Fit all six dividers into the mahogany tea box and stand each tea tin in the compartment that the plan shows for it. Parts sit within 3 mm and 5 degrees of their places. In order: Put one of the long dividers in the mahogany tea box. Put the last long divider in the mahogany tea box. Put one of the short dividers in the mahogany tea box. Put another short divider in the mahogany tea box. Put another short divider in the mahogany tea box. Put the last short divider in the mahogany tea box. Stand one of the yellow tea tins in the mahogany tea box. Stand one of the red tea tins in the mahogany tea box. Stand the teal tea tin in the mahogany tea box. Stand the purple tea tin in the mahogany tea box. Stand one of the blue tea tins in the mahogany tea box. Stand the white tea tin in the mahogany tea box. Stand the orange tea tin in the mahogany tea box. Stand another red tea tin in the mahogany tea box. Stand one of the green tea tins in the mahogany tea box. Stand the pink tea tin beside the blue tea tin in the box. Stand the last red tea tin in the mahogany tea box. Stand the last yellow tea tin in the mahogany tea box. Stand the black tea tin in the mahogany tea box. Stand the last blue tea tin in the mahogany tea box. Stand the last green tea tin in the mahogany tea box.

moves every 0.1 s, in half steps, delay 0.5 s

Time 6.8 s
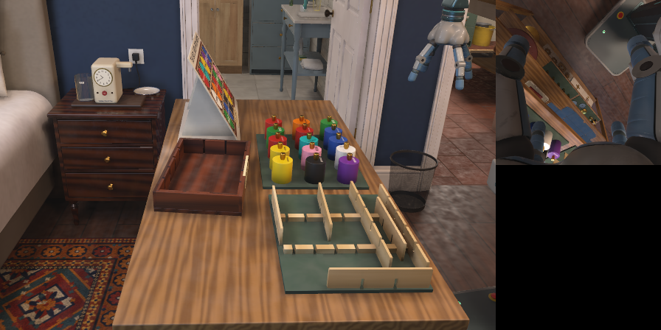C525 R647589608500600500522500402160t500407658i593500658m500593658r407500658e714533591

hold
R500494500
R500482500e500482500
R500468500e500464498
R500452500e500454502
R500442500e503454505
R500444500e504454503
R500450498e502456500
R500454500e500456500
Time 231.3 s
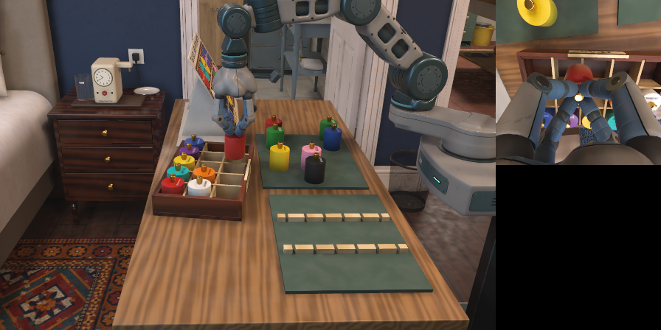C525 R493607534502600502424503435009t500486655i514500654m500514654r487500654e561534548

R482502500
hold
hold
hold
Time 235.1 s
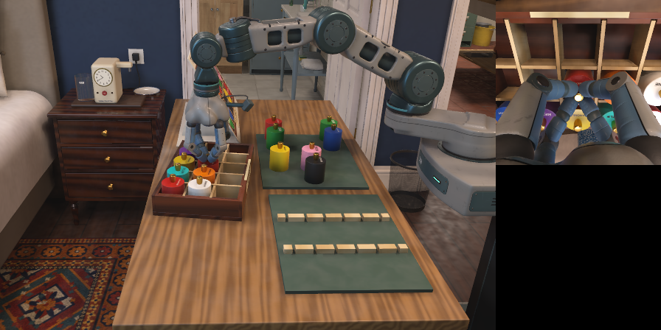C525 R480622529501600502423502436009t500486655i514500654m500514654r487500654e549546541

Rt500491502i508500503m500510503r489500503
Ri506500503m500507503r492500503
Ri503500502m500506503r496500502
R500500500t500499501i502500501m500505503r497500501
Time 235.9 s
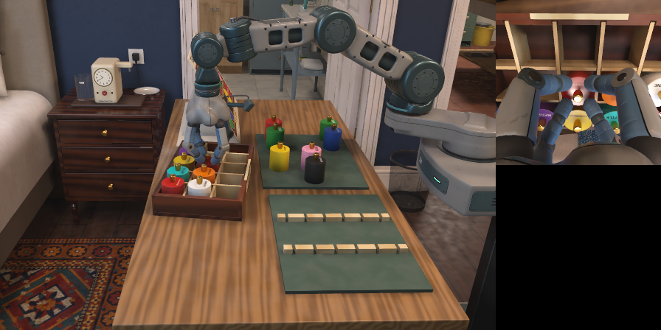C525 R480622529501600502423502436031t500475657i525500657m500524656r475500657e550546541

R500482500m500500499
R502472500m500498499r501500500
R504466506
R519468526m500498499
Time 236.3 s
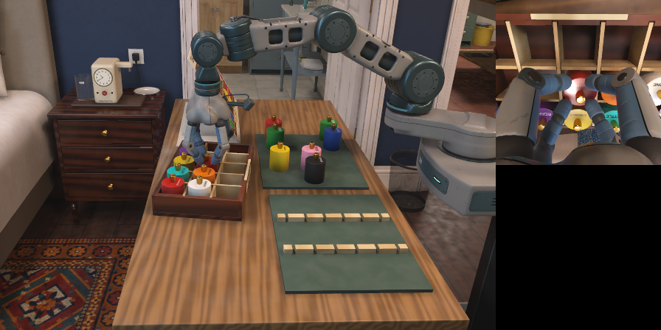C525 R480621529501600502423502436036t500474657i526500657m500529659r473500658e550546541

R535476545500498500500
R548482563498496500500
R554488573498496500500
R558494575498496500500
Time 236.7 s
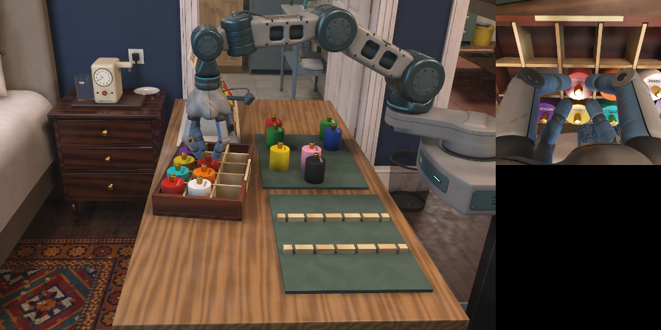C525 R481616529501600502423502436036t500473657i526500657m500528658r474500658e551544542

R560498573498496498500
R560498575500494498500
R558498577500494498500
R558498575498496500500
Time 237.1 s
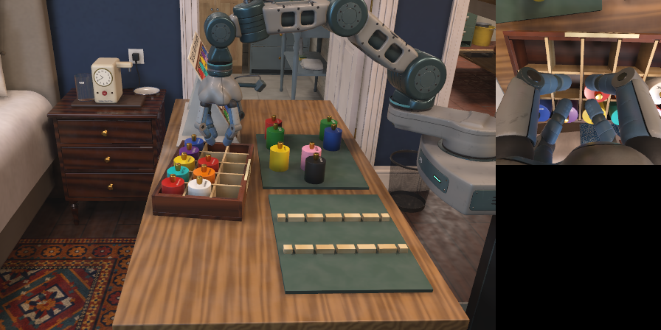C525 R491612543500600502425501434034t500473657i526500657m500527657r473500658e560536552

R556498575498496500500e553484547
R556500575500496498500
R558500575500494498500
R556502573
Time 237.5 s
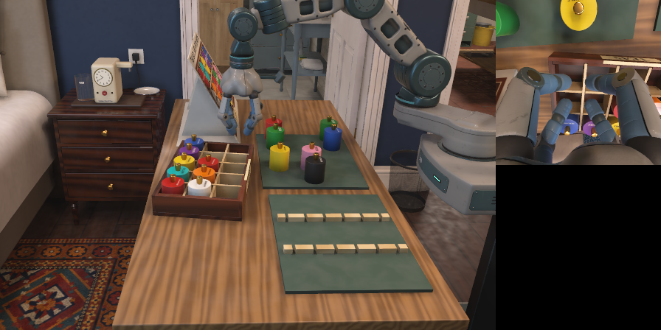C525 R504611559500600501427501431034t500473657i526500657m500527657r473500658e572528563

R550506569498496500500
R539514553
R527520535
R519518522
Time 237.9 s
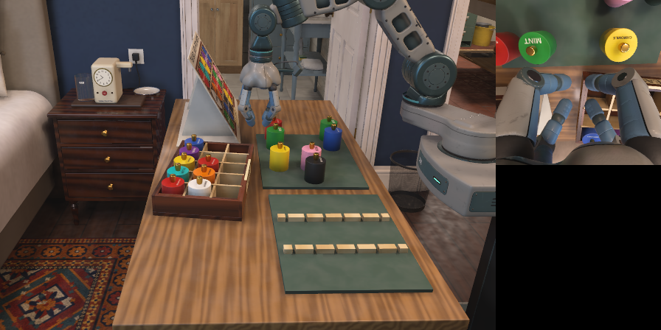C525 R515611573500600501430500429034t500473657i526500657m500527657r473500658e584524572

R512514514502498500500
R508508508
R502504502500500500500
hold
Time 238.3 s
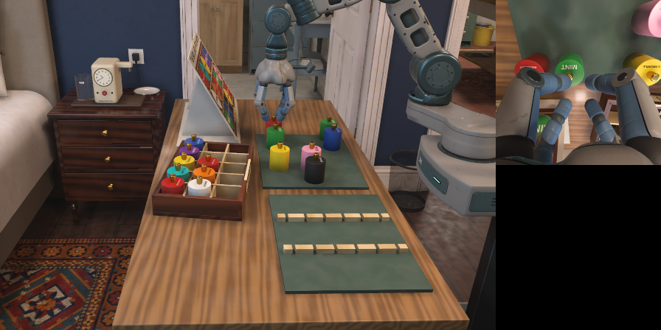C525 R524614585500600499431500428034t500473657i526500657m500527657r473500658e590523578

hold
hold
R500504500
R500512500
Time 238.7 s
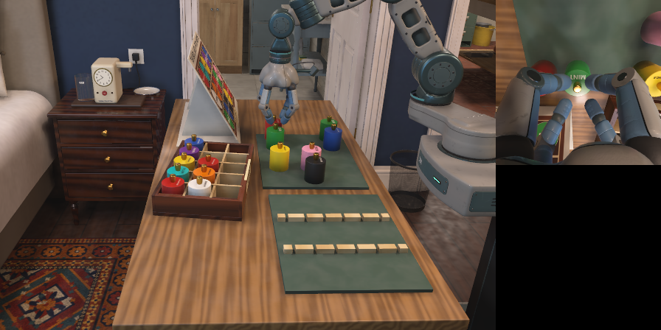C525 R525616587500600500432500427034t500473657i526500657m500527657r473500658e591523579

R500520500
R500522500
R500520500
R502516500
hold
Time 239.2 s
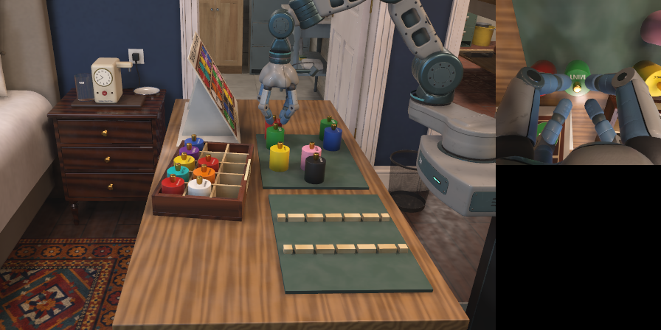C525 R525617587500600500431500427034t500473657i526500657m500527657r473500658e591523579

R500502500
hold
Rt500504500i496500500m500495500r506500499
hold
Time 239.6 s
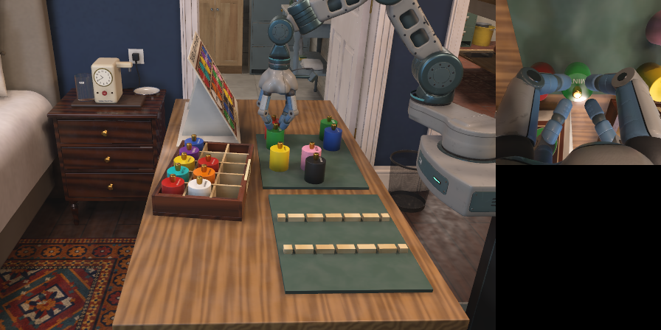C525 R525621587500600500431500427034t500473657i526500657m500527657r473500658e589524579

Ri496500500r501500499
Rt500502500i499500500m500499500r501500500
Rt500503499i495500498m500495498r505500498
Rt500503500i498500500m500498500r503500500
Rt500503499i495500498m500494498r504500498
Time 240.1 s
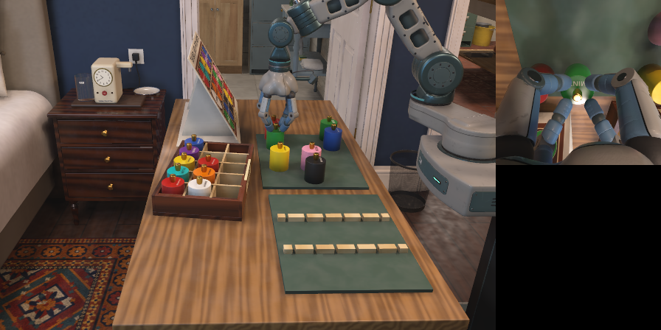C525 R525622587500600500431500427027t500477657i523500657m500523657r478500657e589524579

Rt500501501i500500501m500500501r500500501
Rt500503499i495500498m500495498r505500498
Rt500499501i501500501m500502501r499500501
Rt500502499i497500499m500496499r502500499
Rt500502501i499500502m500499502r501500502
Rt500502499i498500499m500497499r502500499
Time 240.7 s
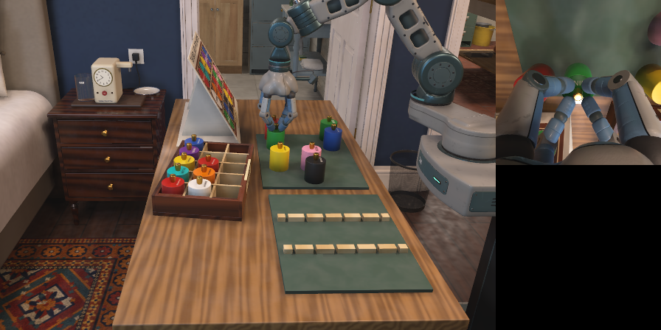C525 R525622587500600500431500427017t500481657i518500656m500518656r482500656e589524579

Rt500506497i491500496m500491496r509500496
Rt500501500i499500500m500498500r501500500
Rt500504499i493500498m500493497r506500498
Rt500508496i488500494m500487493r512500494
Rt500510495i485500492m500484491r515500492
Rm500485492
Rt500508496m500486492
hold
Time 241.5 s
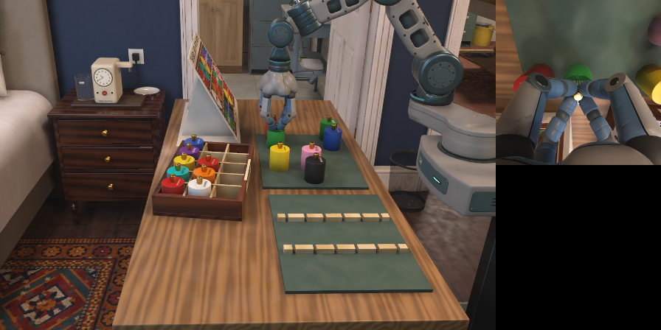C525 R525622587500600500431500427011t500484656i515500656m500514656r484500656e589524579

hold
hold
hold
hold
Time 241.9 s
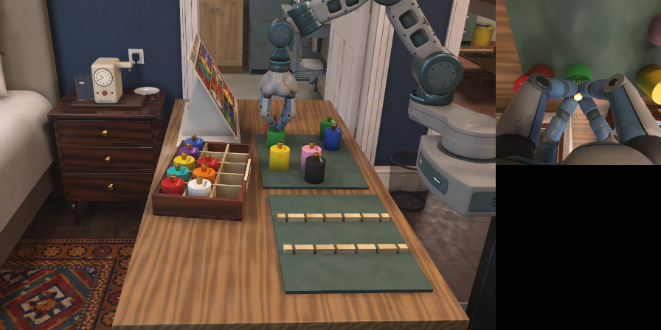C525 R525622587500600500431500427008t500486656i513500656m500513656r486500655e589524579

R500492500
R500482500
R498466500
R496454498
R492446490
R486450480
R471464463500502500500
R457478447500504500500
R450490437500504498500
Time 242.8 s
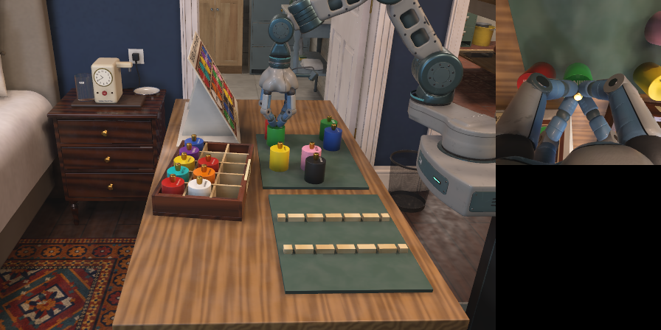C525 R525615587500600500432500427008t500486656i513500656m500513656r486500655e591522579

R448498435500506500500e453520473
R446500435500506502500
R446500433500506500500
R444500431500506500500
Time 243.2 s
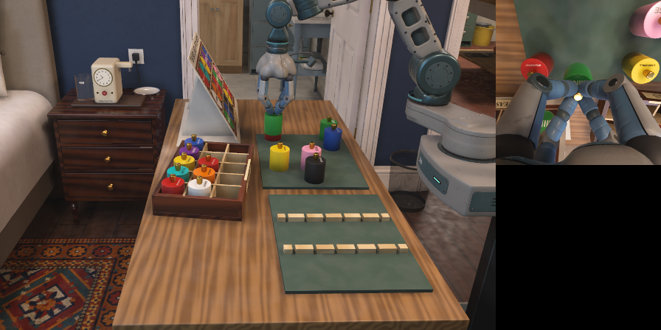C525 R521608581500600500431500428008t500486656i513500656m500513656r486500655e588522575

R444500429500506502500
R446498431498506502500
R446498433498506502500
R445500439500504502500
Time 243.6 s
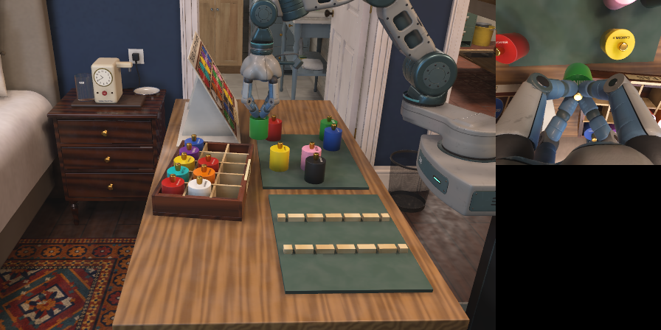C525 R509607567500600500428500431008t500486656i513500656m500513656r486500655e578526568

R449502449500504502500
R453504469
R456506489
R464504499
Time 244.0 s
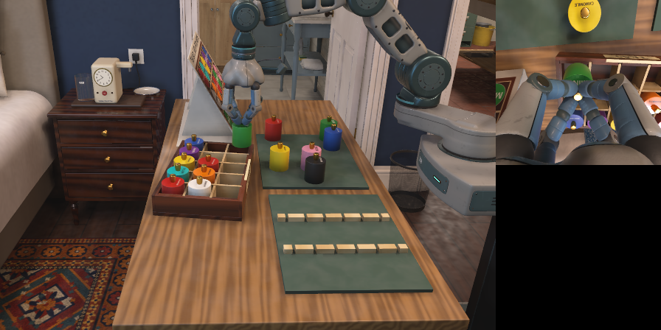C525 R496607551500600499424499435008t500486656i513500656m500513656r486500655e567531560

R476504501
R488502500
hold
hold
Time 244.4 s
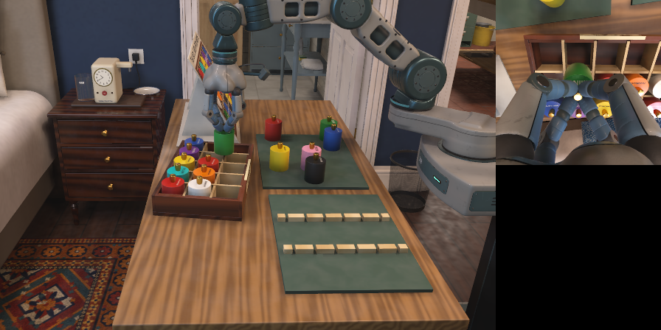C525 R487607543500600499423499436008t500486656i513500656m500513656r486500655e557537553

hold
R498500502
R496504504
R496508504
